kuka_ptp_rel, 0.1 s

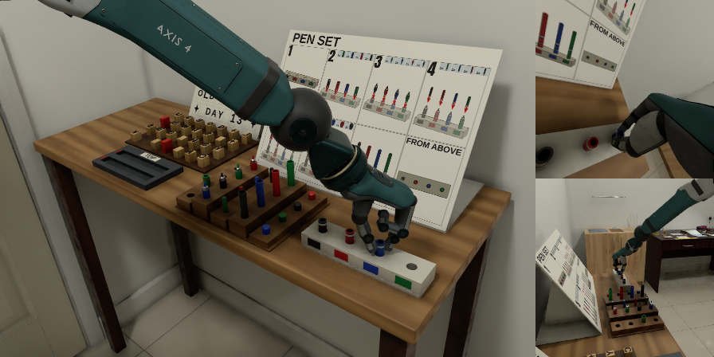R joints 26 54 78 12 0, 695 -295 847, 0 0 -100, 90 -44 0, 2, tips 16 34 124, 16 57 125, 6 45 63. Torso joints 605. Camera 322 -692 1257, 39 78 -48, 88 -48 -7

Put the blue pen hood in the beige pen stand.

PTP_REL {A1 0.00, A2 0.12, A3 -0.04, A4 -0.08, A5 0.00}
GRIP(0.0)
SET_thumb({thumb_x 0.0, thumb_y 1.0, thumb_z 0.0})
